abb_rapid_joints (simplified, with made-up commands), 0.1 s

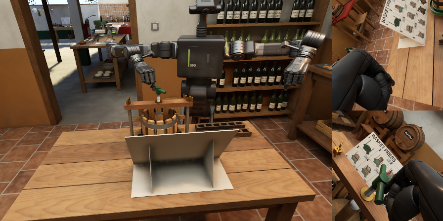R joints 99 80 -89 124 95 -41 1, 431 -221 328, 22 22 -95, 68 66 32, 0, tips 21 44 80, 16 55 126, 6 44 74, -10 40 66, -22 39 59. L joints 133 86 -114 105 110 -71 -21, 408 391 346, 0 0 -100, -77 64 0, 0, tips 21 -44 80, 18 -48 125, 6 -43 74, -10 -40 67, -22 -39 59. Torso joints 298. Base. Camera 1318 6 664, -88 -16 -45, -17 99 -2
T_ROB_R: MoveAbsJ [98.9,79.6,-88.7,124.2,94.8,-40.5,1.0], v10, fine, tool0;
T_ROB_R: g_MoveTo 0.0;
T_ROB_R: Set_thumb [21.0,44.1,80.2];
T_ROB_R: Set_index [16.0,55.0,126.3];
T_ROB_R: Set_middle [6.0,43.8,74.3];
T_ROB_R: Set_ring [-10.1,40.2,66.2];
T_ROB_R: Set_little [-22.5,38.7,59.3];
T_ROB_L: MoveAbsJ [132.5,86.3,-113.6,105.2,110.1,-70.6,-21.1], v10, fine, tool0;
T_ROB_L: g_MoveTo 0.0;
T_ROB_L: Set_thumb [21.4,-44.2,80.2];
T_ROB_L: Set_index [17.7,-47.7,124.6];
T_ROB_L: Set_middle [6.0,-43.4,74.3];
T_ROB_L: Set_ring [-10.2,-40.2,66.6];
T_ROB_L: Set_little [-22.0,-38.7,59.3];
Set_torso [298.5];
Set_base [0.0,0.0,0.0];

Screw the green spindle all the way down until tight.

T_ROB_R: MoveAbsJ [98.8,77.9,-88.7,129.1,87.8,-40.6,10.4], v200, fine, tool0;
T_ROB_R: Set_thumb [21.0,44.0,79.8];
T_ROB_R: Set_index [17.0,47.6,124.2];
T_ROB_R: Set_middle [6.0,43.8,74.2];
T_ROB_R: Set_ring [-10.2,39.9,66.2];
T_ROB_R: Set_little [-22.3,38.6,59.9];
T_ROB_L: MoveAbsJ [132.5,86.3,-113.7,105.1,110.1,-70.6,-21.2], v10, fine, tool0;
T_ROB_L: Set_thumb [21.2,-44.3,80.7];
T_ROB_L: Set_index [17.4,-48.5,124.4];
T_ROB_L: Set_middle [5.8,-43.5,74.2];
T_ROB_L: Set_ring [-10.3,-39.9,66.6];
T_ROB_L: Set_little [-22.1,-38.6,59.8];
Set_base [-0.1,-0.1,0.0];
